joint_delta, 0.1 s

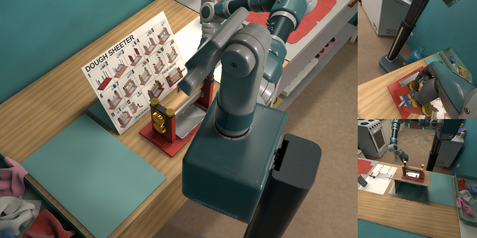R joints 28 102 -64 92 136 -75 -130, 257 -477 196, -1 0 -100, -24 97 0, 18, tips 15 23 124, 15 67 125, 6 44 69, -10 42 61, -22 41 55. Torso joints 843. Base. Camera -39 460 1220, 25 -55 -80, -91 -41 0

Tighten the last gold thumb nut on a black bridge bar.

R500500500500500500500501t491500500i509500500m500500500r500500500l500500500 B500500500
